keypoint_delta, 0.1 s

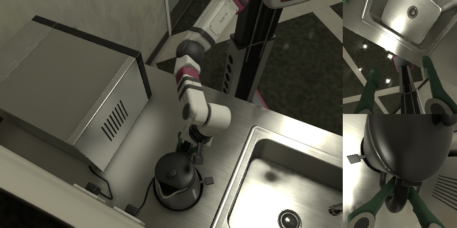R -28 794 295, -46 88 -11, -84 -39 38, 3. L 472 645 361, 0 100 0, -95 0 -31, 100. Camera 962, -7 88 48, 100 8 0

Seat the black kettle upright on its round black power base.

R503503492498499502505502498 L499501498501500500501500500
